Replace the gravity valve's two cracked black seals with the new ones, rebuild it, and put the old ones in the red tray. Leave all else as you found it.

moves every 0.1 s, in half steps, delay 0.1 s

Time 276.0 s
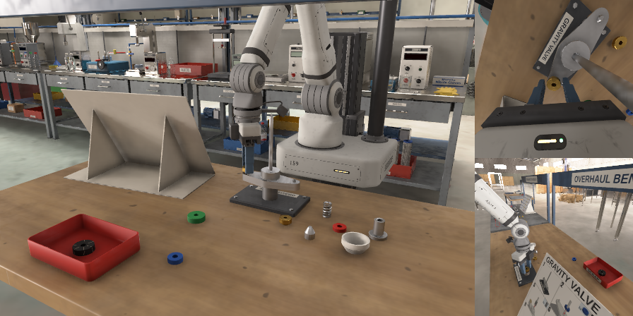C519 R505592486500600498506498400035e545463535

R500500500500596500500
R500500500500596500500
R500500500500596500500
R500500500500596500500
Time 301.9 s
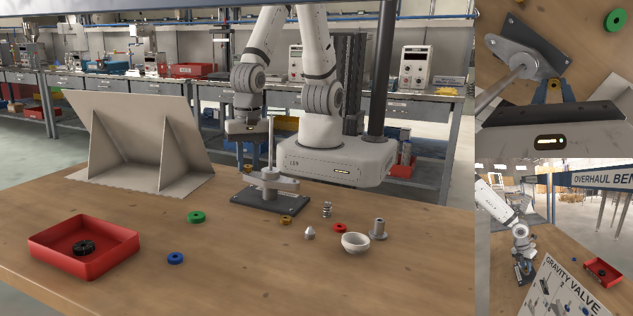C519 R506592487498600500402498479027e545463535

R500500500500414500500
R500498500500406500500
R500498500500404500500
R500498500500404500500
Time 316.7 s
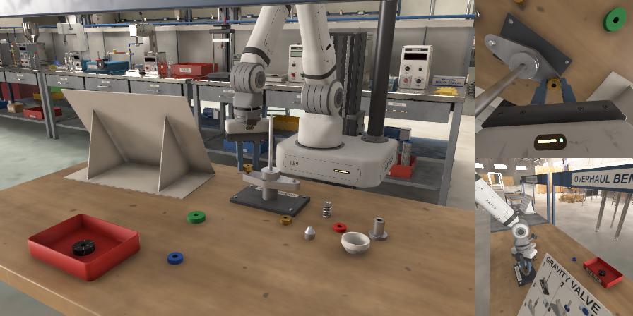C519 R506592487498600500401498484027e545462535

hold
R500500500500480500500
R500500500500458500500
R500498500500434500500
R500498500500416500500
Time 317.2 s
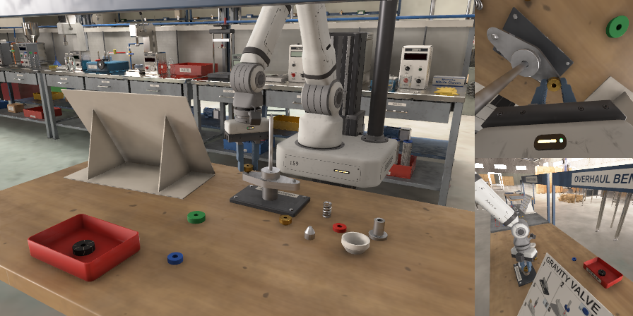C519 R506592487498600500405498470027e545462535

R500498500500406500500
R500498500500404500500
R500498500500404500500
R500496500500404500500
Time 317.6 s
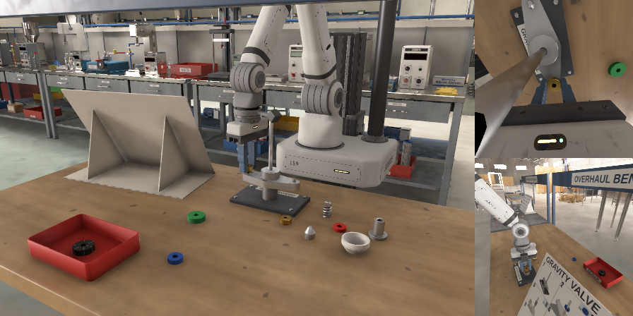C519 R506592487499600499442498419027e545462535

R500496500500402500500
R500496500500406500500
R500496500500424500500
R500496500500444500500
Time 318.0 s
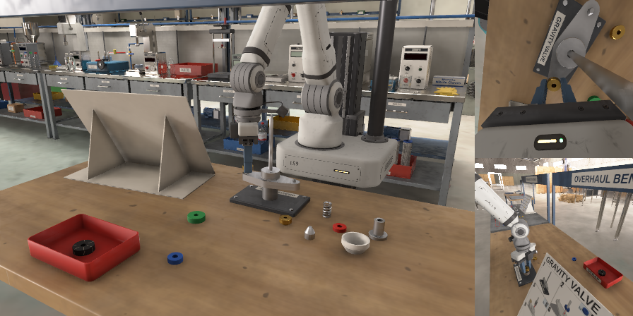C519 R505592487500600498508498400027e545462535

R500496500500468500500
hold
hold
hold
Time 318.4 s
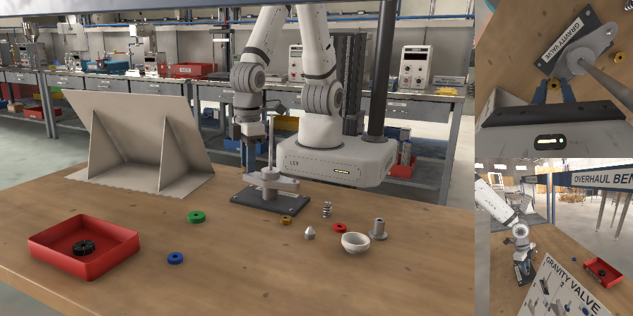C519 R505592486500600498534498406027e545462535

hold
R500500500
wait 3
R500500500500500500515
R500500500500500500508
hold
hold
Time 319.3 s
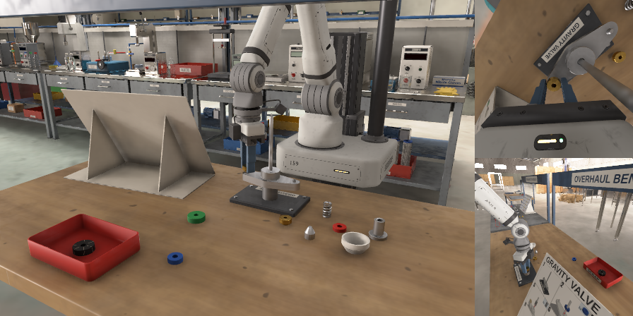C519 R505592486500600498534498406034e545462535

hold
hold
R500498500500520500500
R500496500500542500500
R498498501500566500500
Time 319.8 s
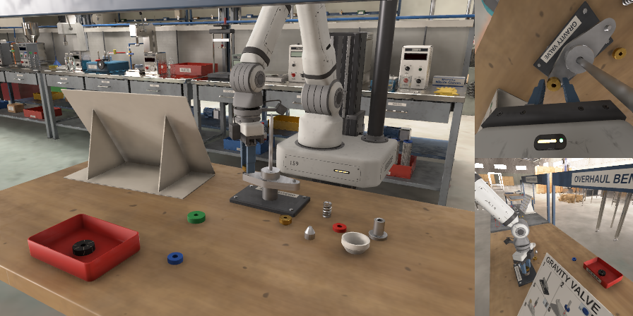C519 R505592486500600498524498403035e545462535

R498500501500584500500
R500500500500594500500
R502500499500596500500
R500500500500598500500
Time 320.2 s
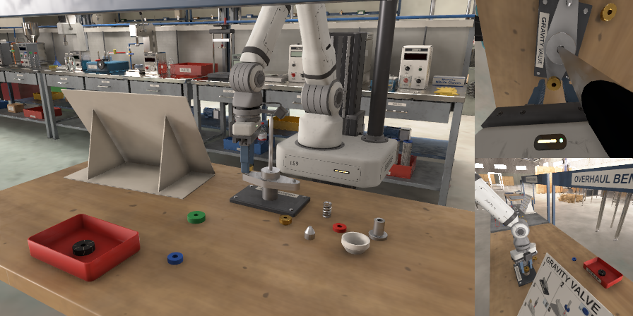C519 R505591487499600499465498406035e545462536

R500500500500598500500
R500500500500596500500
R500500500500592500500
R500500500500576500500
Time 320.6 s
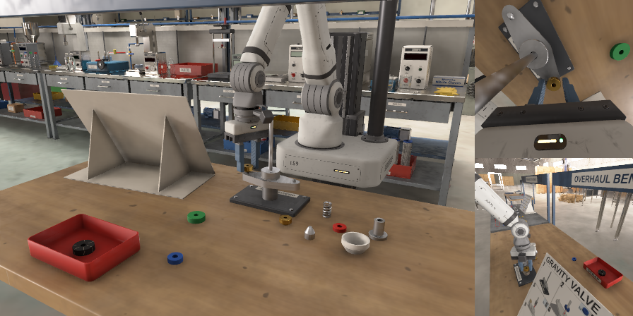C519 R506592487498600500413498451035e545462535

R500500500500556500500
R500500500500530500500
hold
hold
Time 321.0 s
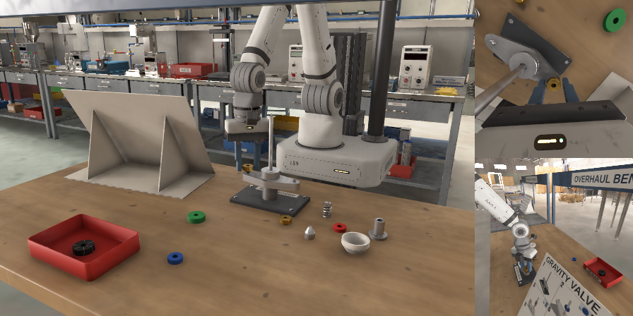C519 R506592487498600500401498483035e545462535

R501500502500500500465
hold
hold
hold
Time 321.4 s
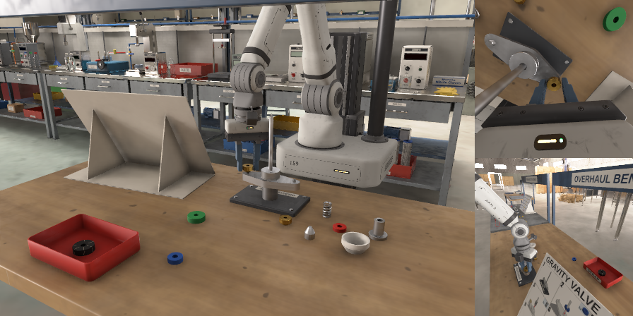C519 R506592487498600500401498484028e545462535

hold
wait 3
R500498500500480500500
R500498500500458500500
R500498500500434500500
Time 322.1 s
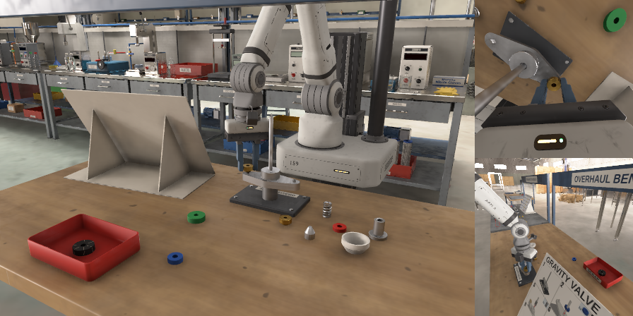C519 R506592487498600500402498479027e545462535

R500498500500416500500
R500498500502406499500
R500498500500404500500
R500498500500404500500
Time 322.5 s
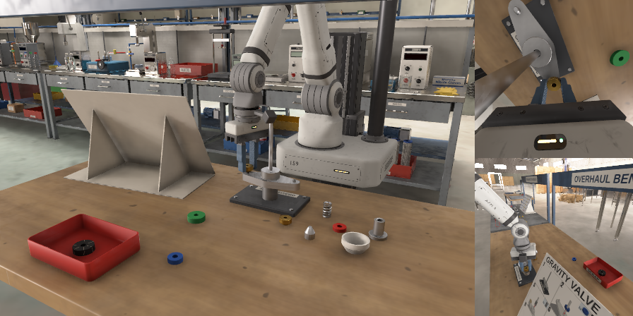C519 R506592487498600499429498430027e545462535

R500496500500404500500
R500496500500402500500
R500496500500406500500
R500496500500424500500
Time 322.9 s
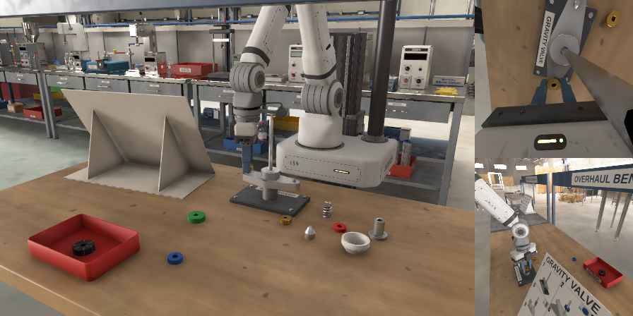C519 R505592487499600499491498400027e545462535

R500496500500444500500
R500496500500468500500
hold
hold
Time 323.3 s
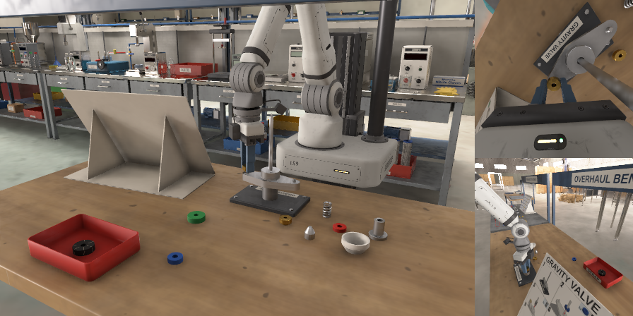C519 R505592486500600498533498406027e545462535

hold
hold
R500496500500500500514
R500496500500500500508
hold
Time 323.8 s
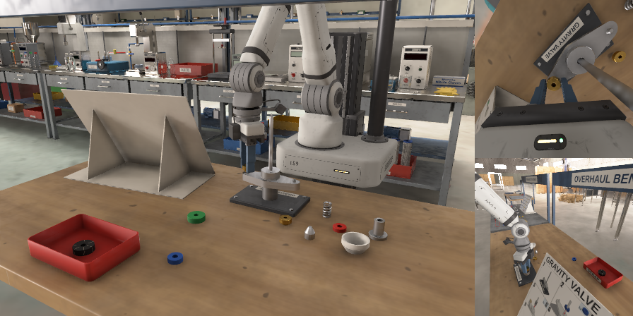C519 R505591486500600498534498406034e545462535

hold
hold
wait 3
R501500502500520500500
R501500502500542500500
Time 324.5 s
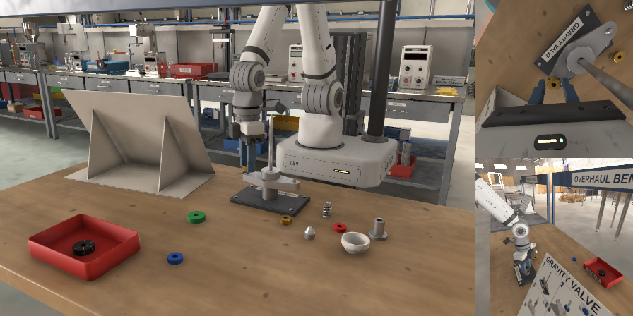C519 R505591486500600498534498406035e545462536

R500500500500568500500
R500500500500586500500
R500500500500594500500
R500500500500596500500
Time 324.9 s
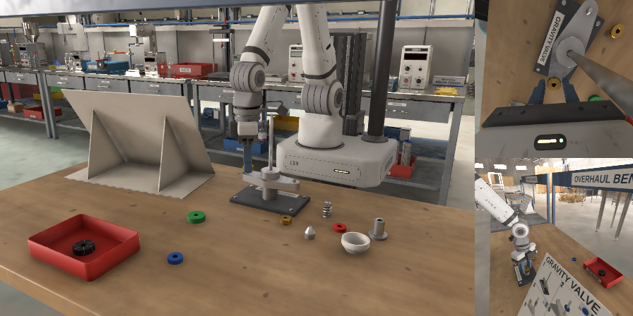C519 R505591487499600498490498401035e545462536

R500500500500596500500
R500500500500596500500
R500500500500596500500
R500500500500592500500
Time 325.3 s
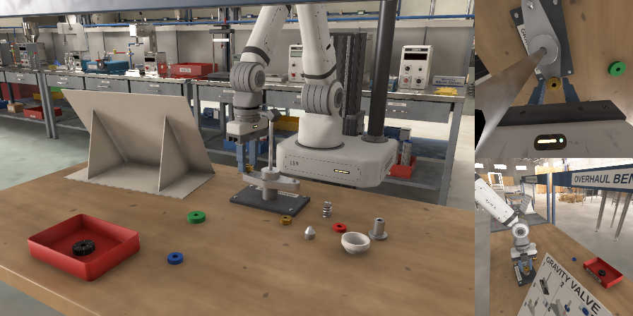C519 R506591487498600499428498430035e545462536

R500500500500576500500
R500500500500556500500
R500500500500532500500
hold
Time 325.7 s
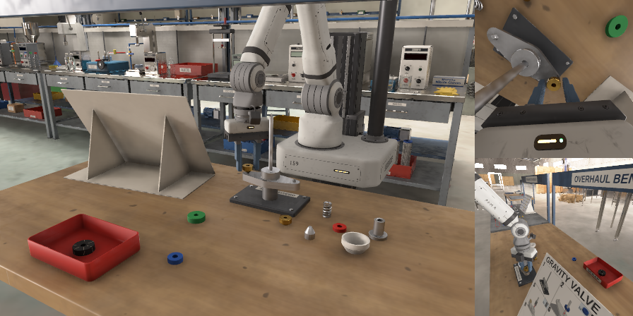C519 R506592487498600500402498479035e545462536

hold
hold
R500500500500500500465
hold
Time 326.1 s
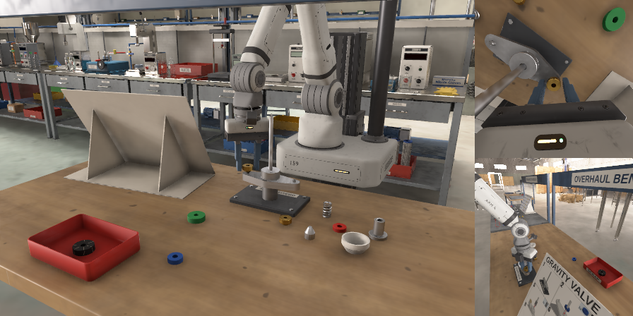C519 R506592487498600500401498484035e545462535

hold
R500500500
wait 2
R500500500500480500500
R500498500500458500500
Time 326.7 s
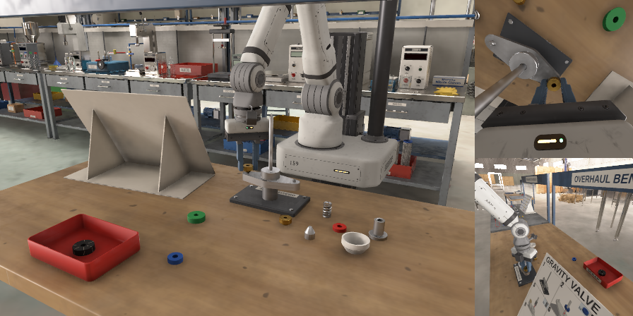C519 R506592487498600500401498484026e545462535

R500498500500432500500
R500498500500414500500
R500498500500406500500
R500498500500404500500
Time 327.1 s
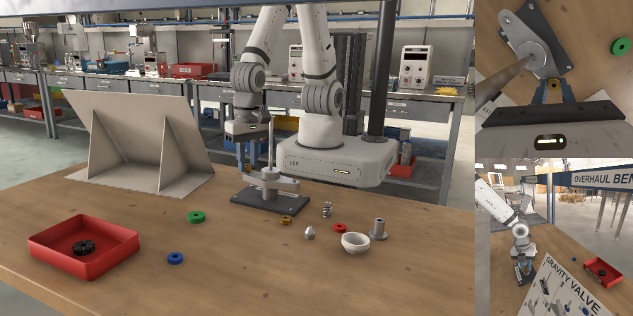C519 R506592487498600500418498443026e545462535

R500498500500404500500
R500498500500404500500
R500498500500404500500
R501498502500406500500
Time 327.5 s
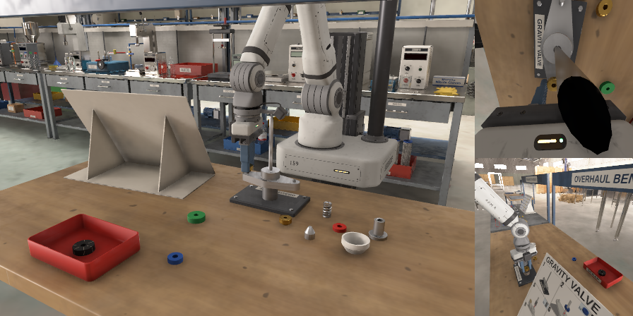C519 R505591487499600499474498404026e545462536

R501498502500422500500
R500498500500444500500
R500498500500470500500
R500500500
